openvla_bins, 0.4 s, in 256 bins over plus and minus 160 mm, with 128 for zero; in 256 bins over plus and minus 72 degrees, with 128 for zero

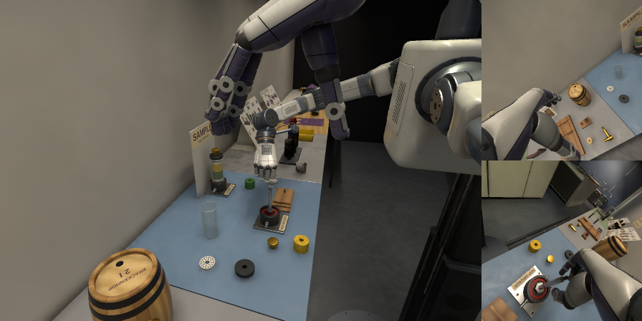R 102 79 868, 3 90 43, -6 43 -90, 16, tips 15 25 124, 15 69 125, 6 43 74, -10 40 66, -21 39 60. L 42 -39 262, 4 91 42, 94 11 -32, 96, tips 15 12 123, 21 -106 124, 4 -106 125, -13 -107 122, -28 -104 102. Base. Camera 608, -4 -91 -42

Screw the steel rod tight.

128 127 128 125 65 99 42 128 128 128 128 128 128 128 128 128 128 128 128 128 128 128 128 128 128 128 128 128 255 128 128 128 128 128 128 128 128 128 128 128 128 128 128 128 128 128 128
